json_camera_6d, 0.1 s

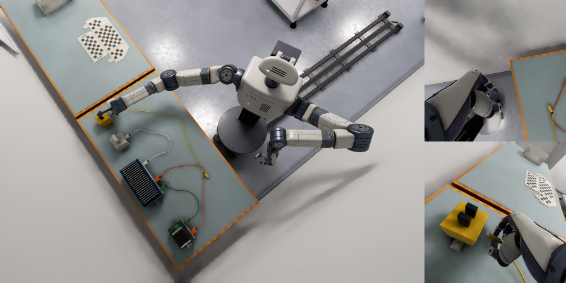R -607 -180 1474, -15 44 88, -59 -76 28, 1, tips 18 34 107, 19 56 108, 6 44 65, -10 42 58, -21 41 53. L 240 94 1199, -55 17 82, -70 -63 -34, 13, tips 15 -27 124, 15 -67 126, 7 -43 74, -10 -40 66, -21 -39 59. Base. Camera 1450, 5 -24 -97
{"right": {"position": [-0.607, -0.180, 1.474], "rotation": [-0.795, 0.479, -0.372, -0.589, -0.757, 0.284], "gripper": 0.001, "thumb": [0.018, 0.034, 0.107], "index": [0.019, 0.056, 0.108], "middle": [0.006, 0.044, 0.065], "ring": [-0.010, 0.042, 0.058], "little": [-0.021, 0.041, 0.053]}, "left": {"position": [0.240, 0.094, 1.199], "rotation": [-0.457, 0.758, -0.464, -0.696, -0.630, -0.343], "gripper": 0.013, "thumb": [0.015, -0.027, 0.124], "index": [0.015, -0.067, 0.126], "middle": [0.007, -0.043, 0.074], "ring": [-0.010, -0.040, 0.066], "little": [-0.021, -0.039, 0.059]}, "base": [0.000, 0.000, 0.000]}

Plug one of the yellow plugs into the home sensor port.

{"right": {"position": [-0.615, -0.177, 1.473], "rotation": [-0.775, 0.537, -0.334, -0.625, -0.729, 0.279], "gripper": 0.000, "thumb": [0.019, 0.039, 0.105], "index": [0.020, 0.051, 0.106], "middle": [0.006, 0.044, 0.065], "ring": [-0.010, 0.042, 0.058], "little": [-0.021, 0.041, 0.053]}, "left": {"position": [0.240, 0.095, 1.199], "rotation": [-0.458, 0.759, -0.464, -0.697, -0.630, -0.343], "gripper": 0.012, "thumb": [0.016, -0.027, 0.124], "index": [0.015, -0.066, 0.126], "middle": [0.006, -0.043, 0.073], "ring": [-0.010, -0.040, 0.066], "little": [-0.021, -0.039, 0.059]}, "base": [0.000, 0.000, 0.000]}
